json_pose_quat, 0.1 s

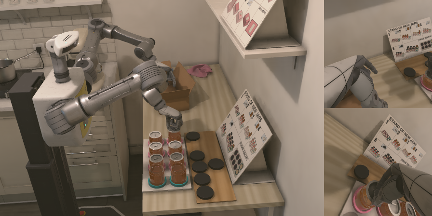R 537 106 97, 0 -8 -100, 99 -17 1, 0, tips 19 44 122, 20 58 124, 7 48 68, -11 47 60. L 500 361 228, 4 -34 -94, -99 -13 0, 55, tips 11 -2 134, 16 -100 136, 7 -47 80, -11 -44 71. Base. Camera 539 -1391 1101, -3 86 -50, 100 1 -5
{"right": {"position": [0.537, 0.106, 0.097], "rotation": [0.029, 0.765, 0.643, -0.026], "gripper": 0.000, "thumb": [0.019, 0.044, 0.122], "index": [0.020, 0.058, 0.124], "middle": [0.007, 0.048, 0.068], "ring": [-0.011, 0.047, 0.060]}, "left": {"position": [0.500, 0.361, 0.228], "rotation": [0.115, 0.739, -0.651, 0.132], "gripper": 0.055, "thumb": [0.011, -0.002, 0.134], "index": [0.016, -0.100, 0.136], "middle": [0.007, -0.047, 0.080], "ring": [-0.011, -0.044, 0.071]}, "base": [0.000, 0.000, 0.000]}

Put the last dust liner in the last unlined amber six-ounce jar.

{"right": {"position": [0.537, 0.104, 0.088], "thumb": [0.021, 0.067, 0.110], "index": [0.025, 0.035, 0.108], "middle": [0.007, 0.048, 0.067]}, "left": {"gripper": 0.056, "thumb": [0.011, -0.001, 0.134], "index": [0.016, -0.100, 0.135]}}
